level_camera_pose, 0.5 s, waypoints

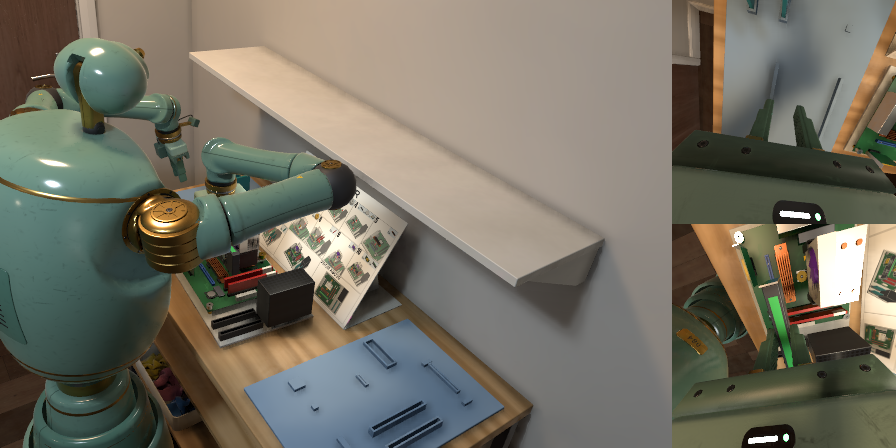R -185 782 1151, 0 100 1, 84 -1 54, 18. L -358 818 1497, 16 98 12, 58 1 -81, 29. Base. Camera 964, 6 53 85, 99 -11 0
R454696538500600501584499554018 L410705624516598512558501419029 B500500500

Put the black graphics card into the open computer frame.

R445704547500600501581499558009 L410704624
